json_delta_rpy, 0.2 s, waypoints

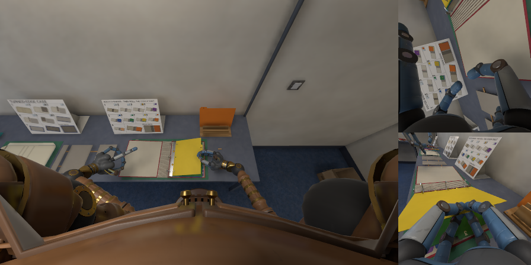R 439 -4 80, 44 87 -24, 64 -48 -60, 0, tips 0 -10 178, 10 0 178, -1 10 177, -10 0 178. L 406 507 166, 65 -30 -70, -74 -44 -51, 24, tips 0 22 162, 143 0 160, 0 -22 163, -146 0 158. Base. Head 0 60. Camera 98 1 1011, 50 0 -87, 0 -100 0

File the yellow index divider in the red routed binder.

{"right": {"position": {"x": 0.4, "y": -0.9, "z": -12.4}, "rotation": {"roll": 1.4, "pitch": 0.0, "yaw": 0.1}, "thumb": {"thumb_x": -1.0, "thumb_y": 25.0, "thumb_z": -17.0}, "index": {"index_x": -37.0, "index_y": 1.5, "index_z": -31.0}, "middle": {"middle_x": 0.6, "middle_y": -36.0, "middle_z": -30.0}, "ring": {"ring_x": 37.0, "ring_y": -2.0, "ring_z": -30.0}}, "left": {"position": {"x": -0.1, "y": 0.9, "z": -0.3}, "rotation": {"roll": 0.2, "pitch": 0.1, "yaw": -0.4}, "index": {"index_x": 3.3, "index_y": 0.0, "index_z": -3.2}, "middle": {"middle_x": 0.0, "middle_y": 0.5, "middle_z": -0.6}, "ring": {"ring_x": 0.4, "ring_y": 0.0, "ring_z": 0.4}}, "base": {"forward": 0.0, "left": 0.2, "turn_left": -0.1}, "head": {"pan": 0.3, "tilt": 0.0}}
